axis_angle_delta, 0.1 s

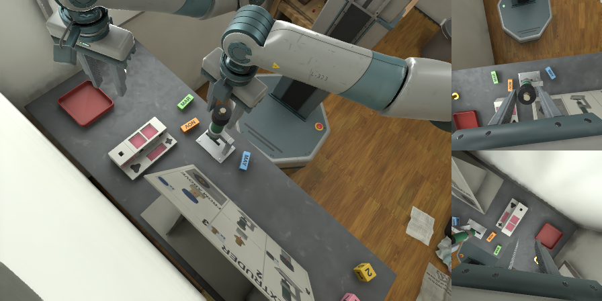R 729 -327 985, 0 0 -100, 34 -94 0, 44. L 598 -108 948, 0 0 -100, 6 100 0, 55. Camera 919 11 1543, -39 -8 -92, -59 78 18

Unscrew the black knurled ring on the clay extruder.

right position: 0.0 0.0 0.0
left position: 0.1 0.0 0.0; rotation: 0.00 0.00 -1.00 30.5
